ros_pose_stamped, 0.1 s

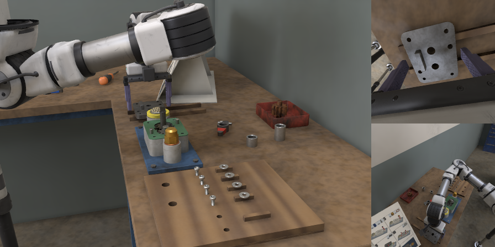R 541 244 35, 0 0 -100, 100 -1 0, 102. Base. Camera 400 -822 383, 21 91 -36, 97 -24 -3
pose: {position: {x: 0.5408, y: 0.2444, z: 0.0349}, orientation: {x: 0.711, y: 0.703, z: -0.002, w: 0.001}}
gripper: {position: 0.1019}
base: {forward: 0.0000, left: 0.0000, turn_left: 0.000}

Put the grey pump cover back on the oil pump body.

pose: {position: {x: 0.5408, y: 0.2434, z: 0.0289}, orientation: {x: 0.711, y: 0.703, z: -0.001, w: 0.001}}
base: {forward: 0.0001, left: 0.0000, turn_left: 0.000}
